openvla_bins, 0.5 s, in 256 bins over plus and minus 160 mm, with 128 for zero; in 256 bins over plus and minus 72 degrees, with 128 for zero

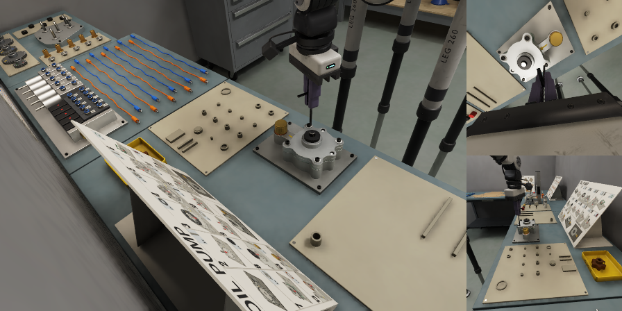R 169 -118 651, 15 70 70, -36 -62 70, 4. Base. Camera 527, -13 -69 -71

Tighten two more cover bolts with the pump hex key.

128 129 128 130 138 139 0 128 128 128
